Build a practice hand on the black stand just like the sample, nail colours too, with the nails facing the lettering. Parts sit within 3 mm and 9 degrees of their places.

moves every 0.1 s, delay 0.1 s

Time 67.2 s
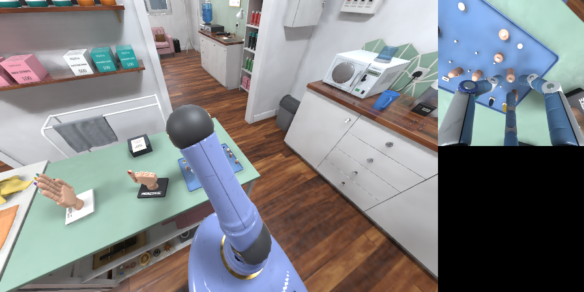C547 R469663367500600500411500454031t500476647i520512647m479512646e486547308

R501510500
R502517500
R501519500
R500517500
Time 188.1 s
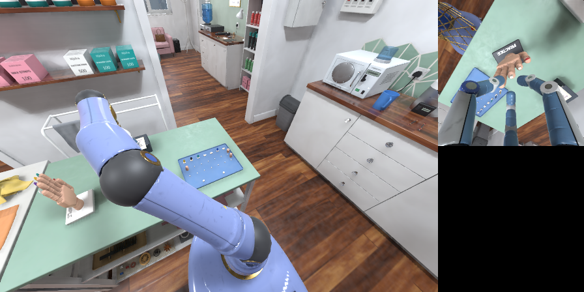C547 R411615344502600499442502582026t500479647i518510647m482511647e464555283

R521500516501527499500t500498500i502501500m498501500
R523510516501531500500
R522515514501534500500
R520516513501535500500
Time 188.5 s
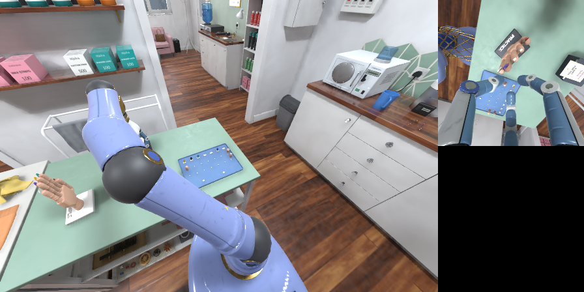C547 R419613349502600499475501597029t500477647i519511647m480511647e465554284

R519517513501535500500e494505497
R519517513501535499500
R518517512501535499500
R518517513501535500500
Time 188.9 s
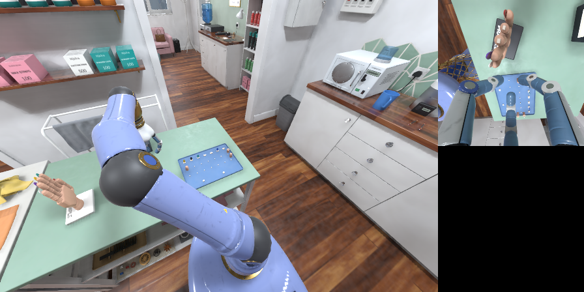C547 R427620355501600499525501597030t500477647i520511647m480512647e463555283

R518517513501535500500
R518517512501534500500e491510501
R518517511501534500500e490511501
R518518511501535500500
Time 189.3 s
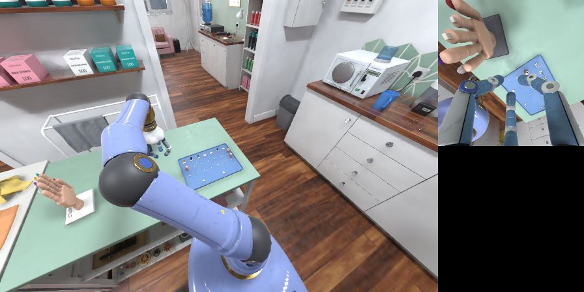C547 R434627360501600499569500572030t500477647i520511647m480512647e460558284

R518518511501535500500
R516519511501535500500
R515518510501534500500
R515520511500535500500e489517507
